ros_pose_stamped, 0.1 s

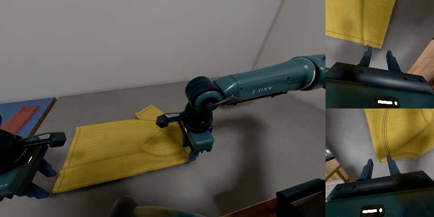R 317 -157 838, 2 0 -100, 100 1 2, 40. L 319 233 838, 2 0 -100, -100 0 -2, 40. Base. Head -14 39. Camera 112 -21 1194, 75 -19 -63, -25 -97 0
right_pose: {position: {x: 0.3170, y: -0.1571, z: 0.8382}, orientation: {x: 0.705, y: 0.709, z: 0.009, w: 0.008}}
right_gripper: {position: 0.0396}
left_pose: {position: {x: 0.3186, y: 0.2332, z: 0.8380}, orientation: {x: -0.706, y: 0.708, z: -0.008, w: 0.007}}
left_gripper: {position: 0.0403}
base: {forward: 0.0000, left: 0.0000, turn_left: 0.000}
head: {pan: -0.249, tilt: 0.681}

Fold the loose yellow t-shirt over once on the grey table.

right_pose: {position: {x: 0.3324, y: -0.1567, z: 0.8665}, orientation: {x: 0.706, y: 0.709, z: 0.003, w: 0.000}}
left_pose: {position: {x: 0.3344, y: 0.2337, z: 0.8661}, orientation: {x: -0.706, y: 0.708, z: -0.002, w: 0.001}}
base: {forward: -0.0002, left: 0.0000, turn_left: 0.000}
head: {pan: -0.248, tilt: 0.684}
